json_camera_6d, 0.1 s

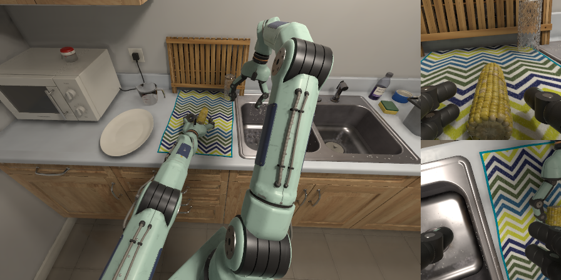R 159 -180 875, -19 72 67, -92 -37 14, 90, tips 0 -58 177, 15 55 178, -15 55 178. L -52 -112 1049, 18 -49 85, 98 13 -13, 81, tips 0 52 176, 15 -51 178, -15 -51 178. Camera 892, 0 -70 -71
{"right": {"position": [0.159, -0.180, 0.875], "rotation": [-0.347, 0.586, -0.732, -0.919, -0.367, 0.141], "gripper": 0.090, "thumb": [0.000, -0.058, 0.177], "index": [0.015, 0.055, 0.178], "middle": [-0.015, 0.055, 0.178]}, "left": {"position": [-0.052, -0.112, 1.049], "rotation": [0.045, -0.861, -0.507, 0.983, 0.127, -0.129], "gripper": 0.081, "thumb": [0.000, 0.052, 0.176], "index": [0.015, -0.051, 0.178], "middle": [-0.015, -0.051, 0.178]}}

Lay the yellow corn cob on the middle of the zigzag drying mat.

{"right": {"position": [0.159, -0.180, 0.875], "rotation": [-0.346, 0.587, -0.732, -0.920, -0.365, 0.141], "gripper": 0.091, "thumb": [0.000, -0.058, 0.177], "index": [0.015, 0.056, 0.178], "middle": [-0.015, 0.055, 0.178]}, "left": {"position": [-0.057, -0.106, 1.024], "rotation": [0.045, -0.862, -0.505, 0.984, 0.127, -0.128], "gripper": 0.080, "thumb": [0.000, 0.053, 0.176], "index": [0.015, -0.052, 0.178], "middle": [-0.015, -0.051, 0.178]}}
